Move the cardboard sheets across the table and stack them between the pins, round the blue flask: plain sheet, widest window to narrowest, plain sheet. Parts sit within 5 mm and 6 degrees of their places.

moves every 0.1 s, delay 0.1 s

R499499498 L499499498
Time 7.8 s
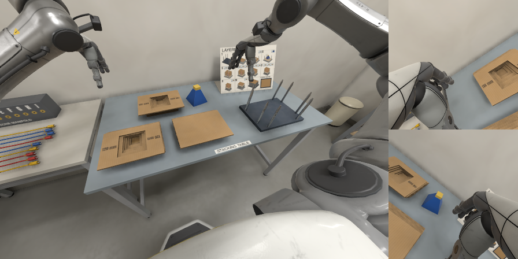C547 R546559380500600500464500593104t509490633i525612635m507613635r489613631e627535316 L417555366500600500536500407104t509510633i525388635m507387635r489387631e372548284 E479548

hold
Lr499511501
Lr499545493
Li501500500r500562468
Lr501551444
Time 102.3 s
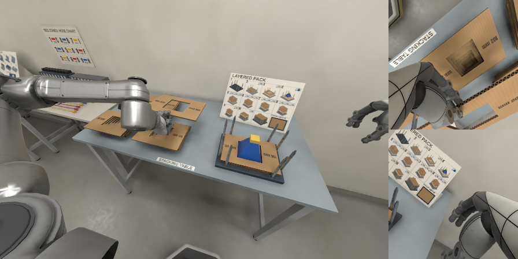C541 R637573329501600508533492594056t513515634i526587635m507587635r489543571e651529214 L473586368529510595503401510002t516464634i526447635m507445635r489454560e380538323 E514541

L548496472502500500500t500476491
L549497473t500477491
L550498475501499499500t500477491
L551499477501500499500t500477491e575506525
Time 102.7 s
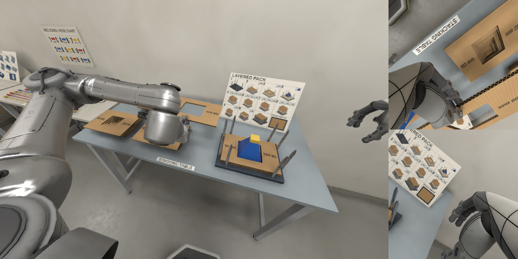C541 R637573329501600508533492594056t513515634i526587635m507587635r489543571e651529214 L493584356529508595502400508002t516464634i526446635m507445635r489454560e406542340 E514541

L551501479t500477491e576489516
L551501480501500500500t500477491e575478509
L551501480t500477491e574475501
L551501480t500477491e569475495
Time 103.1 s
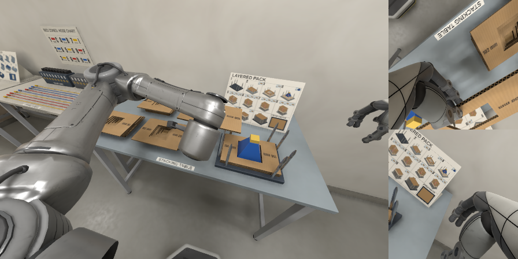C541 R637573329501600508533492594056t513515634i526587635m507587635r489543571e651529214 L515584347529506596502400506002t516464634i526446635m507445635r489454560e439539348 E514541

L550501481t500477491e563477490
L550501481t500477491e559487487
L550500481500501499500t500477491e556498485
L550501480t500477491e553496482
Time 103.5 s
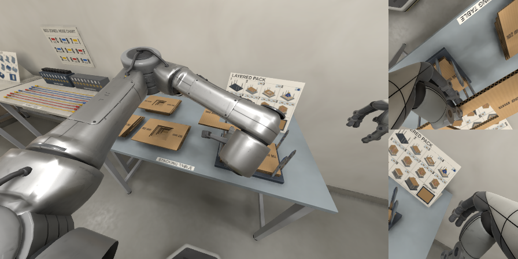C541 R637573329501600508533492594056t513515634i526587635m507587635r489543571e651529214 L537585339529506596502400506002t516464634i526446635m507445635r489454560e468530344 E514541

L547501481t500477491e548489479
L540500484t500477491
L527499489t500477491
L511499495t500477491
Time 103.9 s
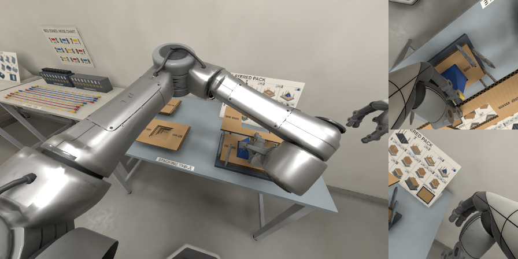C541 R637573329501600508533492594056t513515634i526587635m507587635r489543571e650529214 L557586332529506596501400505002t516464634i526446635m507445635r489454560e488528336 E514541

Lt500477491
Lt500477491m499506497
Lt500477491
L500499499501500500500t499477491
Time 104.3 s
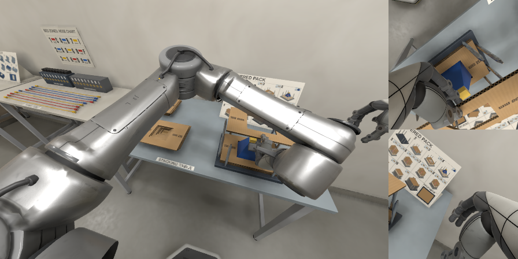C541 R637573329501600508533492594056t513515634i526587635m507587635r489543571e651529214 L561586331529506595501400506002t516463634i526446635m507445635r489454560e491528334 E514541

L500501499500500499500t499477491
L499508499498499498500t499477491
L499516499496499496500t499477491
L499522499497499497500t499477491
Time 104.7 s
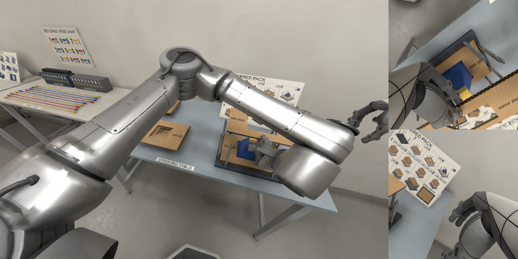C541 R637573329501600508533492594056t513515634i526587635m507587635r489543571e650529214 L561587331529507596500400507002t516463634i526446635m507445635r489454560e491530335 E514541

L499524499t499477491
L499524499t499477491i497509496
L499525499499500500500t499477491
L498531499498500500500t499477491
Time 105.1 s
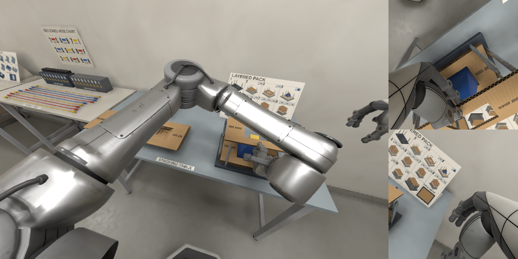C541 R637573329501600508533492594056t513515634i526587635m507587635r489543571e650529214 L561598331528508596497400509002t516463634i525446635m507445635r489454560e492537335 E514541

L498537499497500501500t499477492
L499539499497500501500t499477492e504523499
L499536500497501501500t499477492
L499528499t498477491
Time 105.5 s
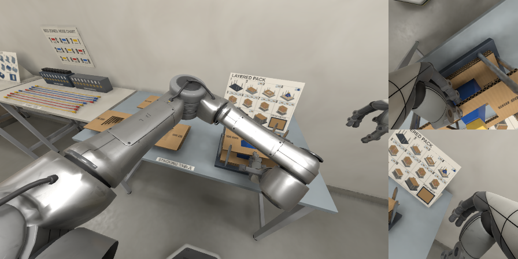C541 R637573329501600508533492594056t513515634i526587635m507587635r489543571e651529214 L561613331527512595498401513002t516463634i525446635m507445635r489454560e493547335 E514541

L498520499t498477491i497511495
L498510499t498478491
L499503499t498478491
Lt498478491
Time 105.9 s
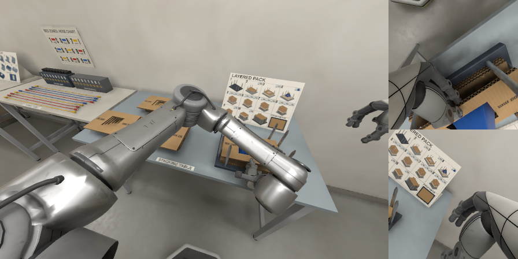C541 R637573329501600508533492594056t513515634i526587635m507587635r489543571e650529214 L561623331528514595499401514002t516463634i525445635m507445635r489454560e494553335 E514541

Lt498478492
Lt498478492
Lt498478492m499506498
L498499500t497478492
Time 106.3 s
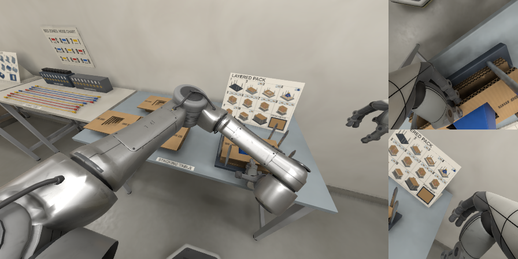C541 R637573329501600508533492594056t513515634i526587635m507587635r489543571e650529214 L561623331528514595499401515002t516463634i525445635m507445635r489454560e494553335 E514541

Lt497478491
Lt497477491
Lt497477491
Lt497478491
Lt497478491
L499498500497500501500t498488496i499505498m500503498
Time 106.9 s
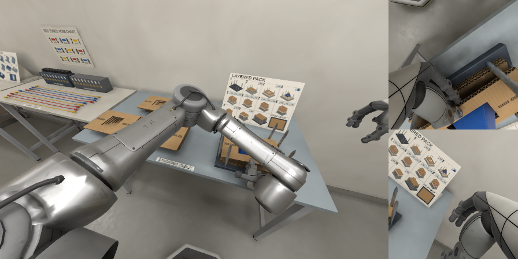C541 R637573329501600508533492594056t513515634i526587635m507587635r489543571e650529214 L561623331528514595499401515002t516463634i525445635m506445635r489454560e493553335 E514541

L499497500491500503500t500500501i500500501m500501500
L499496501487500505500t500501500i500499500m500499500
L499495501485501506500
L499496501485501506500t500500499i500496500m500499499
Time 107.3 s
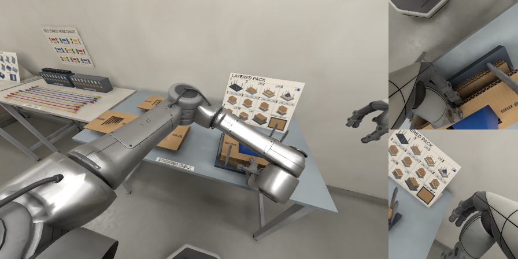C541 R637573329501600508533492594056t513515634i526587635m507587635r489543571e650529214 L561622331527528592505404528005t516466635i525445636m506444636r489454560e490552337 E514541

L499497500485501506500i500496499m500498500
L499499501486501506500t500503499i500494498m500495500r500500501
L499500500486501506500t499507500i500491497m500489500r500502505
L498501496488501504500t498510500i501482499m500486500r500501506
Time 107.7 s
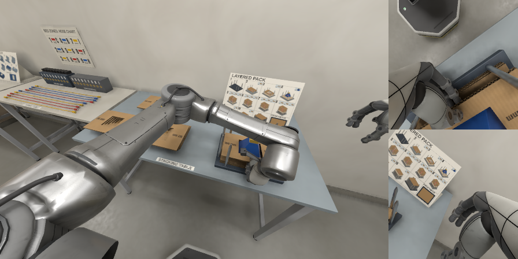C541 R637573329501600508533492594056t513515634i526587635m507587635r489543571e650529214 L561623331525550583514413548011t516468634i524442634m506440635r489454561e485553340 E514541

L496499491494501502500t498509500i501484501m500486500r500501506
L493498484t499507500i501489501m501490500r500501506
L491497477t499503500i500495501
L481495478t500500501i500498501
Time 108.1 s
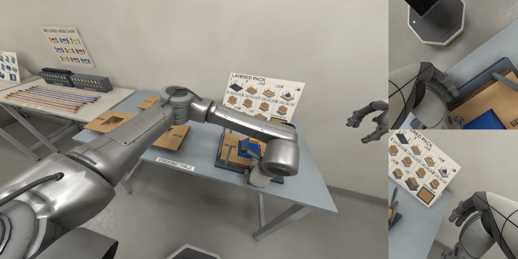C541 R637573329501600508533492594056t513515634i526587635m507587635r489543571e650529214 L559623326524557578517418555039t514478634i525423635m507423635r489456569e484555340 E514541

L466492486t500498500
L454491498r500500501
L448492507e458490515
L447493513
